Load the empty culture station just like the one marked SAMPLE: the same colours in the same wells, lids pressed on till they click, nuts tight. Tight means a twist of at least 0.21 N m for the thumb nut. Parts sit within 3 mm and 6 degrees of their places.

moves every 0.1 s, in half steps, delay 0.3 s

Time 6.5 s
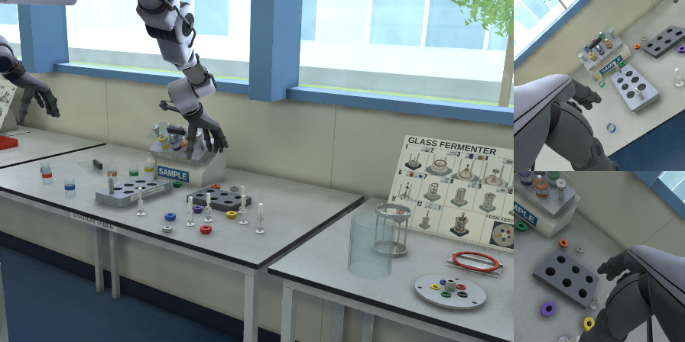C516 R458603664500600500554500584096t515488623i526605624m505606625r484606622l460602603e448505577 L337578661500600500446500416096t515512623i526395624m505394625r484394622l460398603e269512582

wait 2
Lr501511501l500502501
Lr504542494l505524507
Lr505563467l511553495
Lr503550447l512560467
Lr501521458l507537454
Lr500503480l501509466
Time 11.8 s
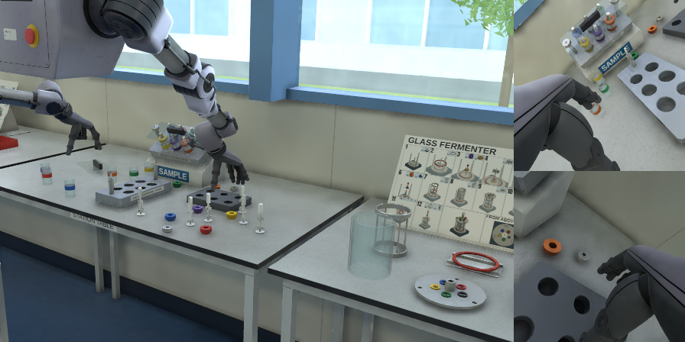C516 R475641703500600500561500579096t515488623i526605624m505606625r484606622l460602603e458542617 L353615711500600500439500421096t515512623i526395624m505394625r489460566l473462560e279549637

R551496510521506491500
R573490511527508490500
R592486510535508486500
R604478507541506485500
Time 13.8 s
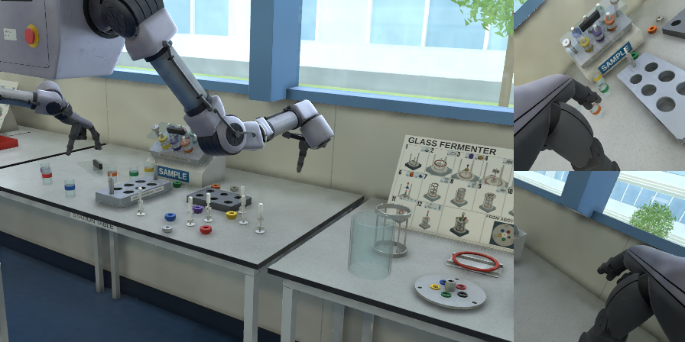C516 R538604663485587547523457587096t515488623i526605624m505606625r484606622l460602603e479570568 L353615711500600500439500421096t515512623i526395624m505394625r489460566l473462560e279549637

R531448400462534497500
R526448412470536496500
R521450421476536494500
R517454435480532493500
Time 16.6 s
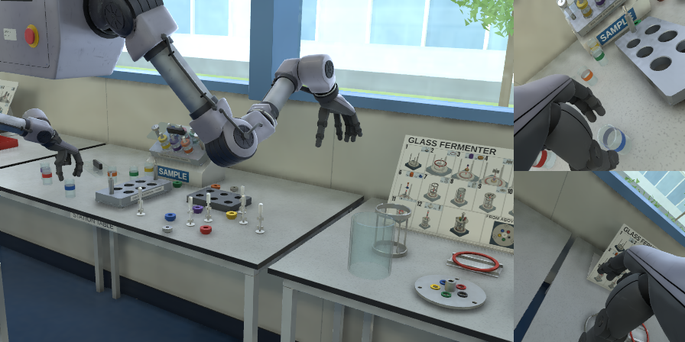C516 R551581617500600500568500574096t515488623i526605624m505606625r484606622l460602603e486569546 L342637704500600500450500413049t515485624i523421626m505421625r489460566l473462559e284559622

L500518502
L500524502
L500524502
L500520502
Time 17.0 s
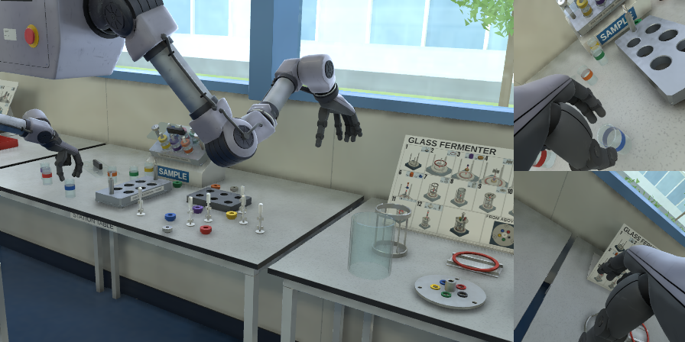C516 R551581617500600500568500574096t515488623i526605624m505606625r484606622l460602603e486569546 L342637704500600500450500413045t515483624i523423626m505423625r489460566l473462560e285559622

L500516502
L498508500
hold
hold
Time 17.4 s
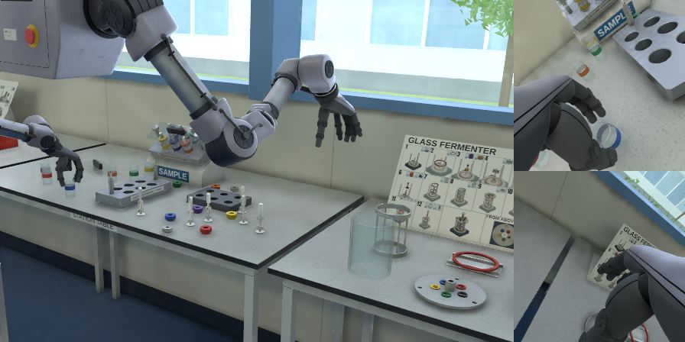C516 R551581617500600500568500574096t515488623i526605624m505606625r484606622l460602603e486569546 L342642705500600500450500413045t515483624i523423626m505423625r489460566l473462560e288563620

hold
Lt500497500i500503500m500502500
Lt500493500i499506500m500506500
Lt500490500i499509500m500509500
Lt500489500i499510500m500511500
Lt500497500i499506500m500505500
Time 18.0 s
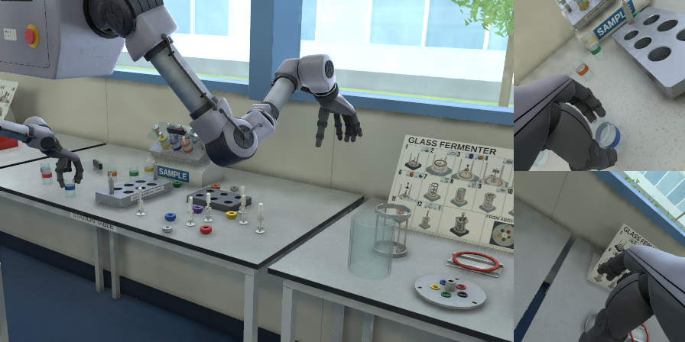C516 R551581617500600500568500574096t515488623i526605624m505606625r484606622l460602603e486569546 L342643705500600500450500413045t515483624i523423626m505423625r489460566l473462560e289564620

Li500502499m500501499
Lt502480494i499510497m500508496r500500498l500500498
Lt504463485i499517494m500516493r500500497
L502498500t506456479i498522492m500520491r500500497l500500497
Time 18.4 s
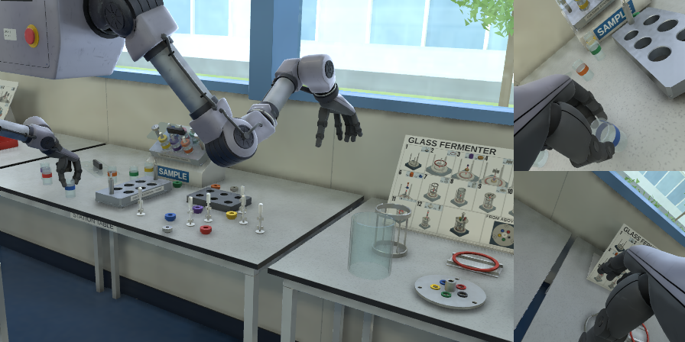C516 R551581617500600500568500574096t515488623i526605624m505606625r484606622l460602603e486569546 L342643705500600500450500413028t515476625i522432626m505432626r489460566l473462560e289564620

L504488500r500500497
L512476499i498524491m500522490r500500497l500500498
L530464500t506460482i498523492m500521491r500500497l500500498
L554456500t506464484i498521493m500519492r500500497l500500498
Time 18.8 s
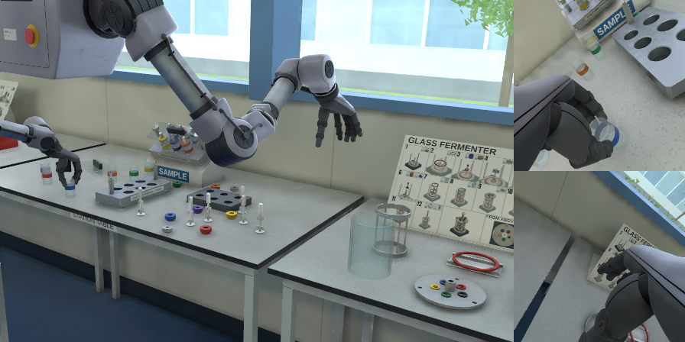C516 R551581617500600500568500574096t515488623i526605624m505606625r484606622l460602603e486569546 L342643705500600500450500413025t514472624i522433625m505433625r489460563l473462557e289564620

L579458495t505467486i498519494m500517493r500499497l500500498
L595464492t505470488i499517494m500516494r500499497l500499498
L605470491t505472490i499516495m500514495l500499498
L603478493t504474491i499515496r500499498l500499498
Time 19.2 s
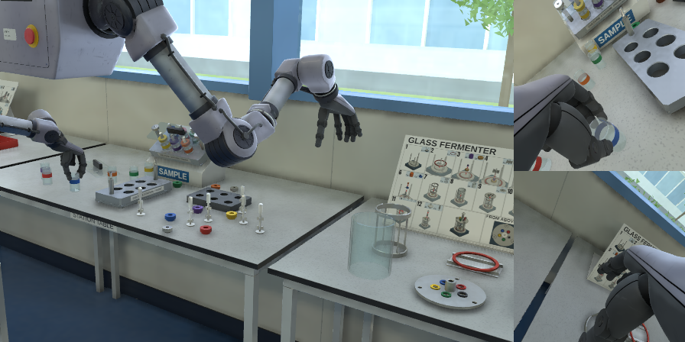C516 R551581617500600500568500574096t515488623i526605624m505606625r484606622l460602603e486569546 L348636704500600500450500413025t514473624i522433625m505433625r489460560l473462555e290564620

L598486497502502500500m500513495
L582498500t503475492i499514496r500498499l500499499
L558510500t503476492m500512496
L536516500l500499499
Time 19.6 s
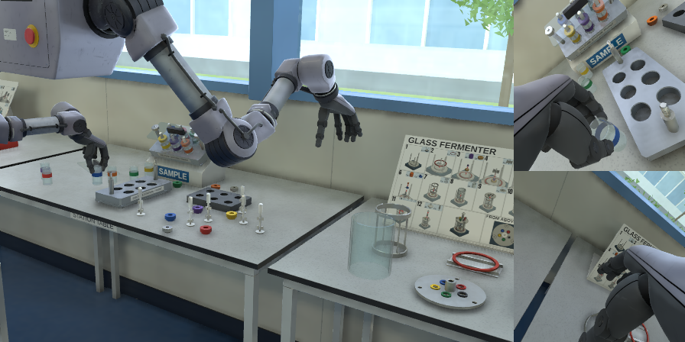C516 R551581617500600500568500574096t515488623i526605624m505606625r484606622l460602603e486569546 L369629703500600500450500413025t515473624i522433625m505433625r488459557l473461552e310578615

L516512499
Lt503474491i499515495m500513495
hold
hold
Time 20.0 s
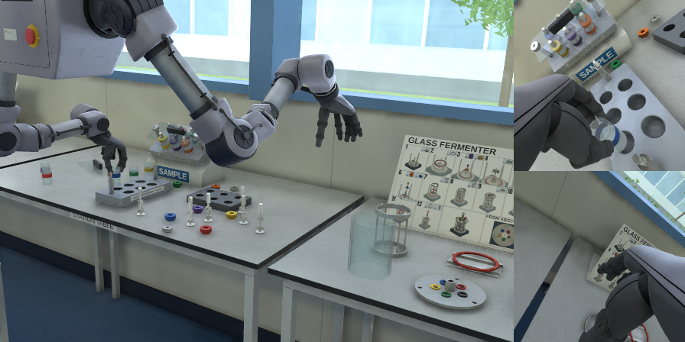C516 R551581617500600500568500574096t515488623i526605624m505606625r484606622l460602603e486569546 L382631703500600501449501414025t515473624i522433626m505433625r488457556l472460551e328584612

L498504500t504473490i499515495m500514494
L496510498500500498500
L496518498
L498522498t504471489i499516495
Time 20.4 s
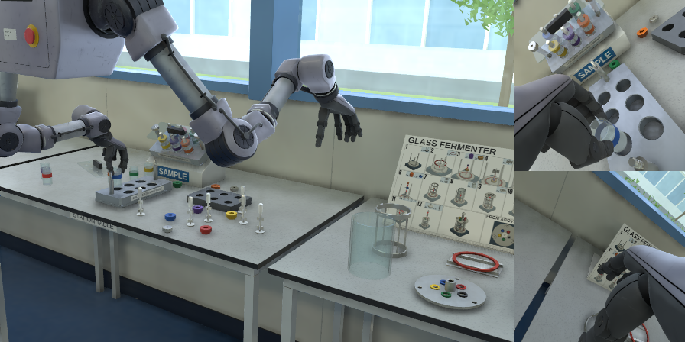C516 R551581617500600500568500574096t515488623i526605624m505606625r484606622l460602603e486569546 L383631703500600501449501414025t515473624i522433625m505433625r488457556l472460551e329584612

L500526500t504470489m500514494
L500528500
L500524500
L500516498
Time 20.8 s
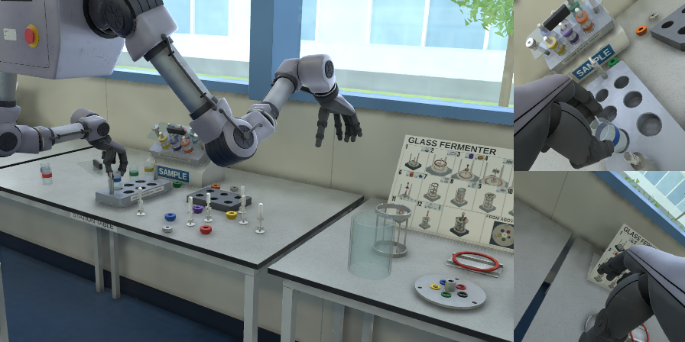C516 R551581617500600500568500574096t515488623i526605624m505606625r484606622l460602603e486569546 L382634702501600501449501414025t515473624i522433625m505433625r488457556l472460551e328584612

L500508500
hold
hold
Lt502478493i499512497m500511497
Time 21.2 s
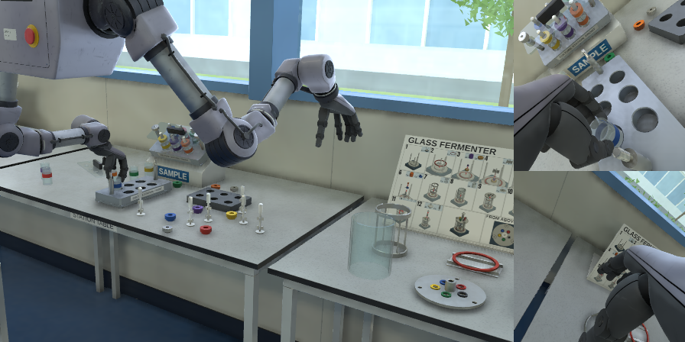C516 R551581617500600500568500574096t515488623i526605624m505606625r484606622l460602603e486569546 L382639702501600501449501414025t515473624i522433625m505433625r488457556l472460551e329584611

Lt501492498i500504499m500504499
Lt500501500i500499500m500499500
hold
Li500499500
Lt500501500m500499500
Lt500502500i500497500m500497500
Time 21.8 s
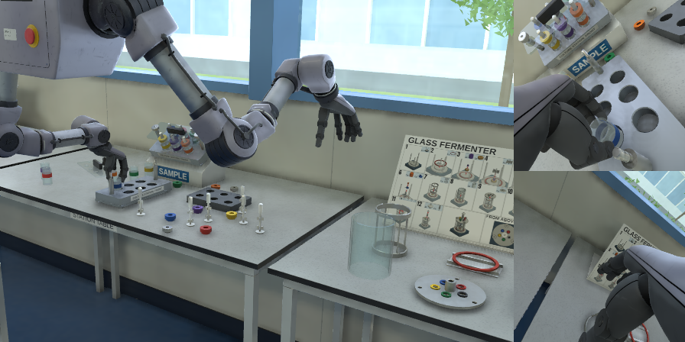C516 R551581617500600500568500574096t515488623i526605624m505606625r484606622l460602603e486569546 L382639703501600501449501414028t515475624i522432625m505432625r488457556l472460551e329584611

Lt500507500i501493500m500493500r500501503l500501502
Lt500508500i501491500m500491500r500503506l500501504
Lt500506500i500495500m500494500r500503507l500501505
Lt500502500m500498500r500502506l500501505
Lr500500504l500501504
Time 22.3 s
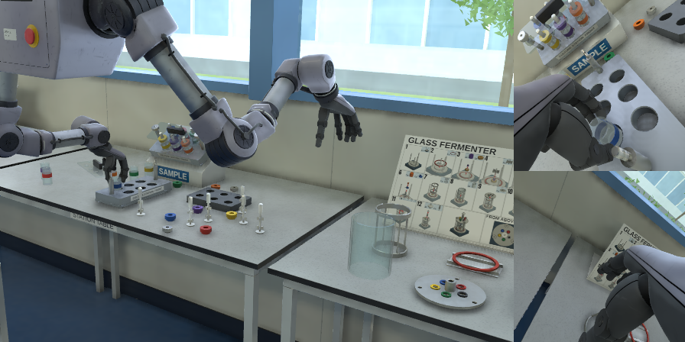C516 R551581617500600500568500574096t515488623i526605624m505606625r484606622l460602603e486569546 L382640702501600501449501414039t515480624i523426626m505427625r488458557l472461552e329584611

L500496500r500500503l500501503
L500486500
L496470502500498500500l500500501
L485450507500496500500l500500501
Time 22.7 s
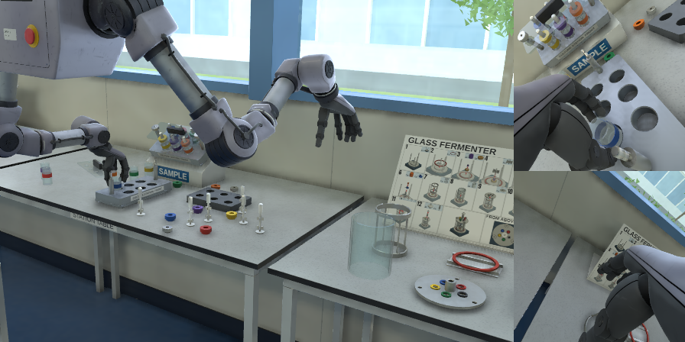C516 R551581617500600500568500574096t515488623i526605624m505606625r484606622l460602603e486569546 L382640702501600501449501414046t515483624i523423626m505423625r489460565l473462558e329584611

L469436514500494500500
L444440526500490500500
L423454537498486500500
L411474546498482500500
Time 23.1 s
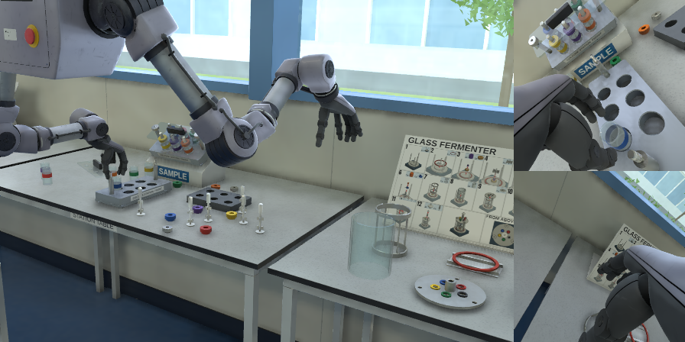C516 R551581617500600500568500574096t515488623i526605624m505606625r484606622l460602603e486569546 L380632703501600501451501413046t515483624i523423626m505423625r489460566l473462559e327583612

L406490550500480500500
L406506550500480502500
L406512550500480502500
L406514550500480500500
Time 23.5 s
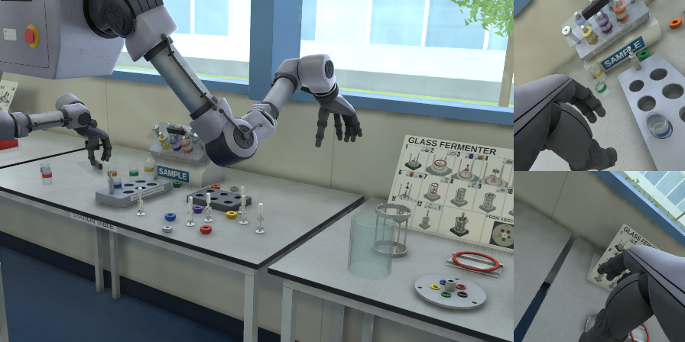C516 R551581617500600500568500574096t515488623i526605624m505606625r484606622l460602603e486569546 L364624711501600500461501408046t515483624i523423626m505423625r489460566l473462560e308576621

L405514548500480500500
L405516548500480502500
L408516550502480502500
L406520552502480500500
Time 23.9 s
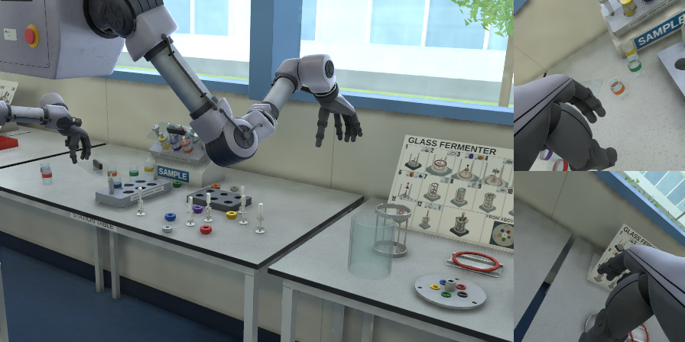C516 R551581617500600500568500574096t515488623i526605624m505606625r484606622l460602603e486569546 L344626722501600500475500403046t515483624i523423626m505423625r489460566l473462560e291564632

L406520550500480500500
L413522544500482502500
L427524535500486502500
L448528523500490502500
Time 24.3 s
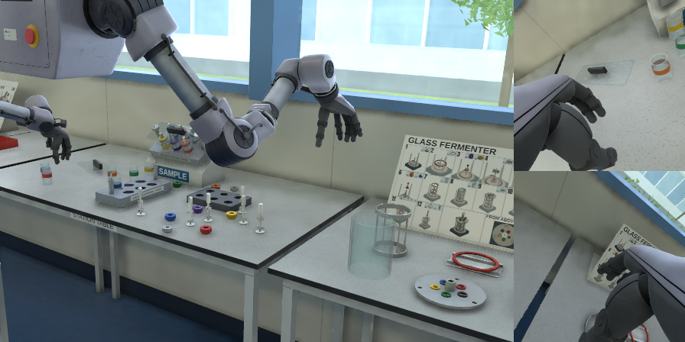C516 R551581617500600500568500574096t515488623i526605624m505606625r484606622l460602603e486569546 L324630732501600500489500401046t515483624i523423626m505423625r489460566l473462560e285555639

L469526514502492500500
L486518505
hold
L500500500500500502500
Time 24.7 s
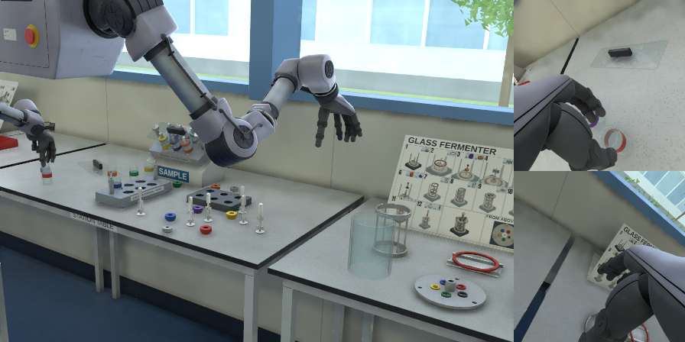C516 R551581617500600500568500574096t515488623i526605624m505606625r484606622l460602603e486569546 L310635739500600499499499400046t515483624i523423626m505423625r489460566l473462560e286554643

hold
hold
L502510500
L504520500
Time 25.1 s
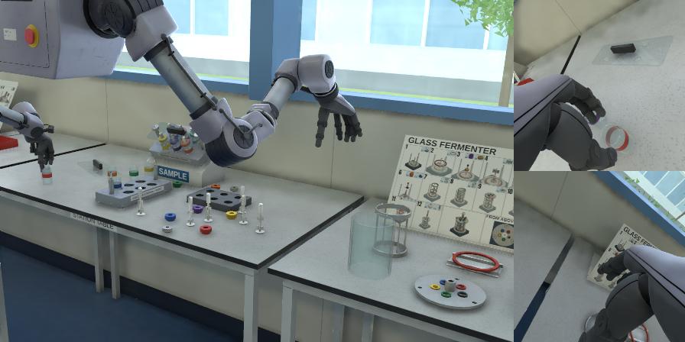C516 R551581617500600500568500574096t515488623i526605624m505606625r484606622l460602603e486569546 L309636739500600500500500400046t515483624i523423626m505423625r489460566l473462560e287556643

L506524500
L504524500
L502518500
L500514498
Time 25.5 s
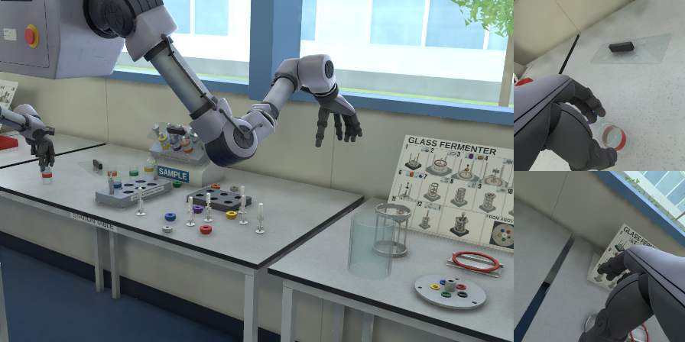C516 R551581617500600500568500574096t515488623i526605624m505606625r484606622l460602603e486569546 L309639739500600500500500400046t515483624i523423626m505423625r489460566l473462560e289558642

hold
hold
hold
Lt500497500i500504500m500503500
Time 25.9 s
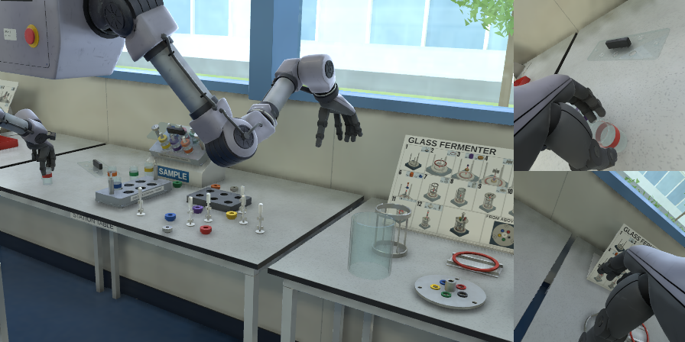C516 R551581617500600500568500574096t515488623i526605624m505606625r484606622l460602603e486569546 L310643739500600500500500400046t515483624i523423626m505423625r489460566l473462560e293561642

Lt500493500i499507500m500507500
Lt500490500i499510500m500510500
Lt500489500i499506500m500511500
Lt500497500i499506500m500505500
Lt501494498i500505498m500503498
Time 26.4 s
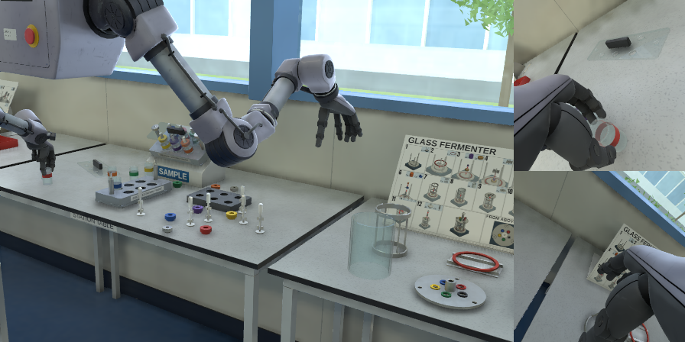C516 R551581617500600500568500574096t515488623i526605624m505606625r484606622l460602603e486569546 L310643739500600500500500400036t515479624i523428626m505428625r489460566l473462560e293561642

L500502500t503476492i499513496m500511495r500500498l500500498
Lt505460483i498519493m500518492r500500497
L506494498t505457479i498522492m500520491r500500497l500500497
L512484497t506457479i498524491m500522490r500500497
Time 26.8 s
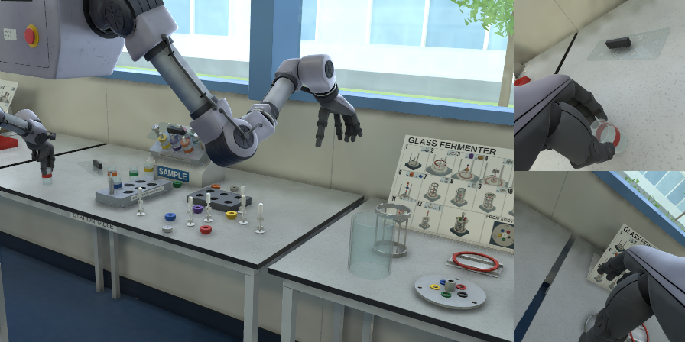C516 R551581617500600500568500574096t515488623i526605624m505606625r484606622l460602603e486569546 L310643739500600500500500400028t515476624i522433625m505433625r489460566l473462560e293561642

L529476490r500500497l500500498
L553474482t506460481i498523492m500521491r500500497l500500498
L578474473t506464484i498520493m500519492r500500497l500500498
L599476467t505467487i498519494m500518493r500499497l500500498
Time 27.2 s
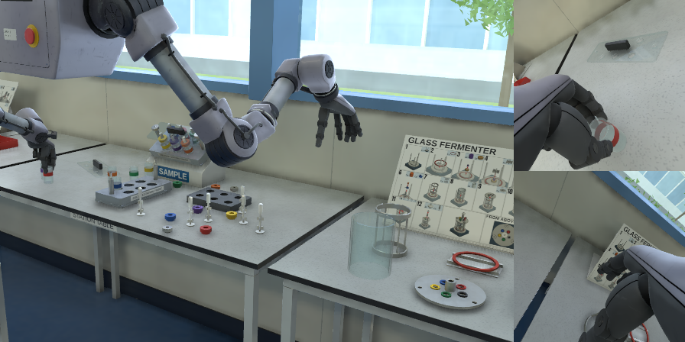C516 R551581617500600500568500574096t515488623i526605624m505606625r484606622l460602603e486569546 L312641739500600500500500400025t514473624i522434625m505433625r489460562l473462556e292561642

L605478465t505470488i499517494m500516493l500499498
L605482467500502498500t505472490i499516495m500515494r500499498l500499498
L603486467t504474491i499515496r500499499l500499498
L605488467m500514495r500499499
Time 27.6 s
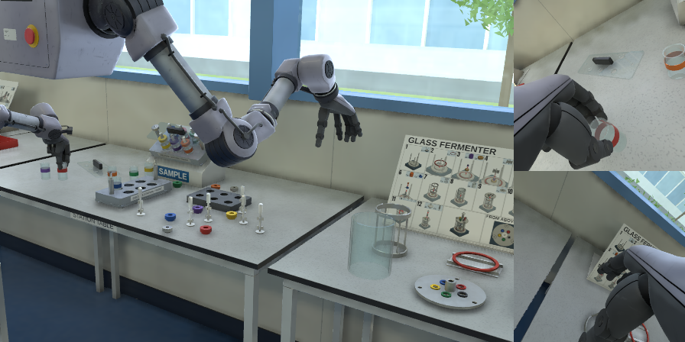C516 R551581617500600500568500574096t515488623i526605624m505606625r484606622l460602603e486569546 L329635733499600500500500400025t514473624i522433625m505433625r488459558l473462554e294564638

L609488465t503475492i499514496m500513495r500499499l500499499
L608486467t503476492r500499499
L610484468m500512495l500499499
L609486465
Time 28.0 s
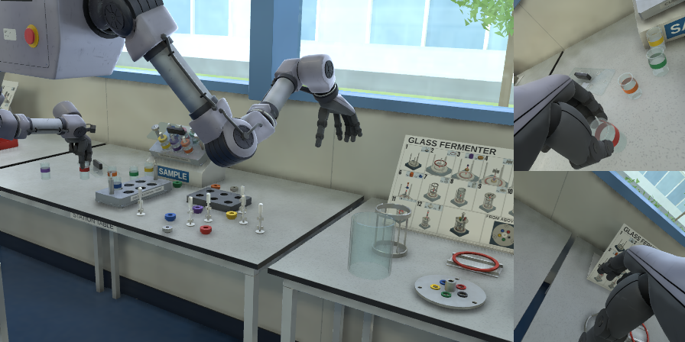C516 R551581617500600500568500574096t515488623i526605624m505606625r484606622l460602603e486569546 L351632726500600500499500400025t515473624i522433626m505433625r488458556l473461552e307575631

L605490465t504474491i499515495m500513495
L598498469t504472490m500514494
L578506477i499516495
L553514484
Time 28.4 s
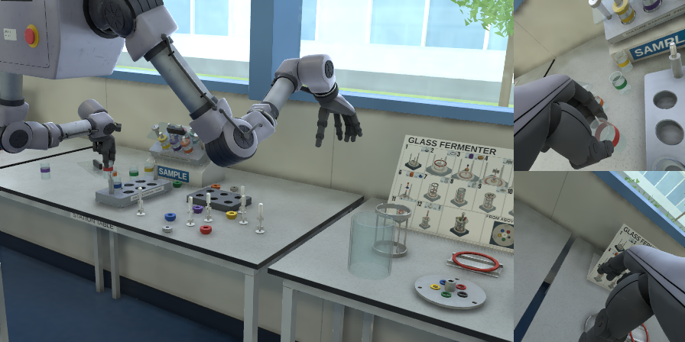C516 R551581617500600500568500574096t515488623i526605624m505606625r484606622l460602603e486569546 L374629718500600500499500400025t515473624i522433626m505433625r488457556l472460551e330584624

L527516492t504471490
L510510497
L502502500
hold
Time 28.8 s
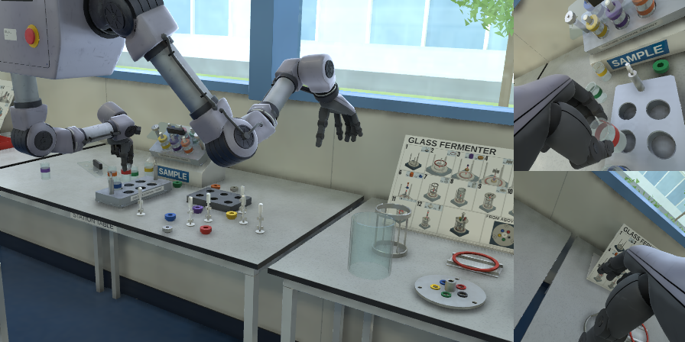C516 R551581617500600500568500574096t515488623i526605624m505606625r484606622l460602603e486569546 L389631714500600500499500400025t515473624i522434625m505433625r488457556l472460551e349585618

hold
L500502502500500498500
L502504502502500496500
L502508502
L502512502
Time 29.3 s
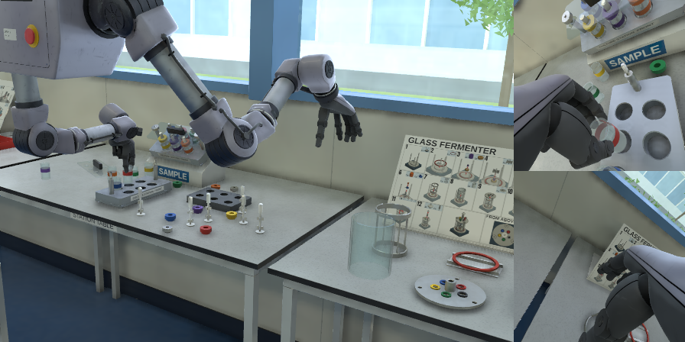C516 R551581617500600500568500574096t515488623i526605624m505606625r484606622l460602603e486569546 L390631714500600500499500400025t515473624i522434625m505433625r488457556l472460551e350585618

L500518502
L500522502
L500524500t503472490m500514495
L500530498
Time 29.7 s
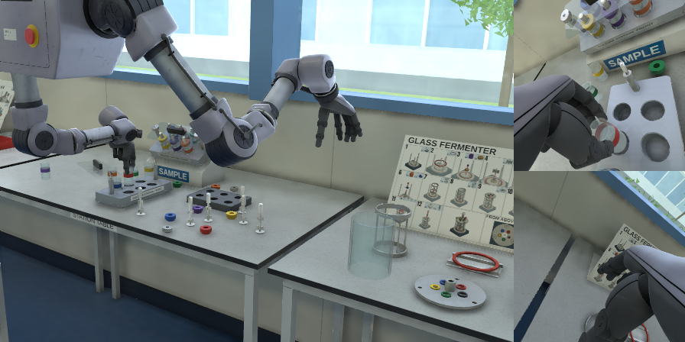C516 R551581617500600500568500574096t515488623i526605624m505606625r484606622l460602603e486569546 L390633714502600501499501400025t515473624i522434625m505433625r488457556l472460551e350585618

L500524500t503470489
L500512500
Lt504472490i499515495
L500502500
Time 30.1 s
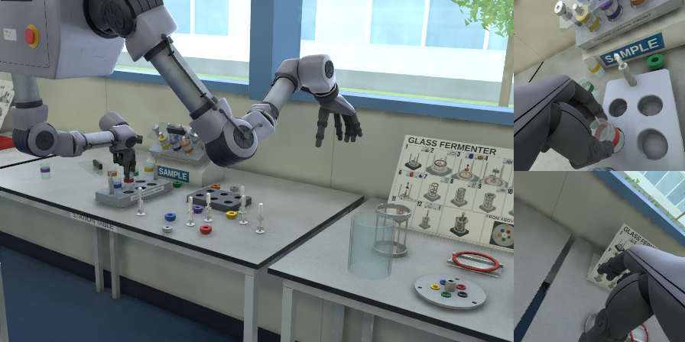C516 R551581617500600500568500574096t515488623i526605624m505606625r484606622l460602603e486569546 L390639714502600501499501400025t514474624i522434625m505433625r488457556l472460551e350585618

hold
hold
Lt502479494i499511497m500510497
Lt501493498i500504499m500503499
